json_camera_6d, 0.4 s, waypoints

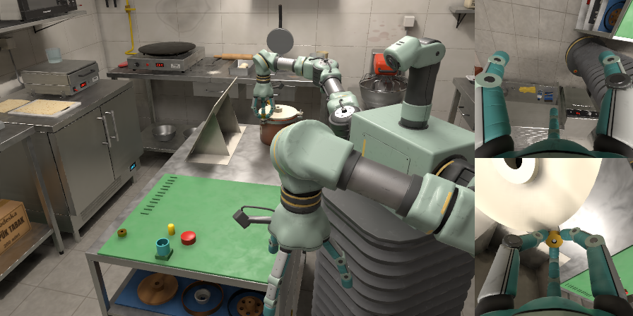R 115 -193 1704, 3 88 47, -7 47 -88, 21, tips 0 -18 146, 17 10 146, -16 10 146. L 99 199 642, 3 89 46, -39 -42 82, 142, tips 0 82 147, 71 -41 147, -71 -41 147. Base. Camera 779, -3 -89 -46
{"right": {"position": [0.115, -0.193, 1.704], "rotation": [0.997, 0.004, -0.072, -0.066, 0.469, -0.881], "gripper": 0.021, "thumb": [0.000, -0.018, 0.146], "index": [0.017, 0.010, 0.146], "middle": [-0.016, 0.010, 0.146]}, "left": {"position": [0.099, 0.199, 0.642], "rotation": [-0.921, 0.204, -0.331, -0.388, -0.416, 0.823], "gripper": 0.142, "thumb": [0.000, 0.082, 0.147], "index": [0.071, -0.041, 0.147], "middle": [-0.071, -0.041, 0.147]}, "base": [0.000, 0.000, 0.000]}

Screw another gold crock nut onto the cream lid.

{"right": {"position": [0.116, -0.194, 1.703], "rotation": [0.952, 0.115, -0.282, -0.303, 0.449, -0.840], "gripper": 0.007, "thumb": [0.000, 0.010, 0.130], "index": [-0.015, -0.009, 0.121], "middle": [0.016, -0.009, 0.122]}, "left": {"position": [0.099, 0.199, 0.642], "rotation": [-0.921, 0.204, -0.331, -0.388, -0.417, 0.822], "gripper": 0.142, "thumb": [0.000, 0.082, 0.147], "index": [0.071, -0.041, 0.147], "middle": [-0.071, -0.041, 0.147]}, "base": [0.000, 0.000, 0.000]}
